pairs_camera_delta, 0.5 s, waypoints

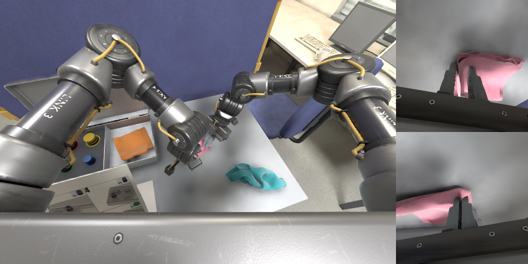R 36 55 653, -40 75 53, 64 64 -43, 2. L -26 103 629, 7 28 96, -53 -80 27, 20. Base. Head 0 56. Camera 597, 0 -56 -83

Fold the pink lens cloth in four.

R: position x=+1 y=+2 z=+7 rotation rx=+0.0 ry=+0.3 rz=-0.1 grip=-2 | L: position x=-5 y=-6 z=+9 rotation rx=+3.2 ry=-2.1 rz=+1.3 grip=-10 | base forward=+0 left=+0 turn_left=+0.0
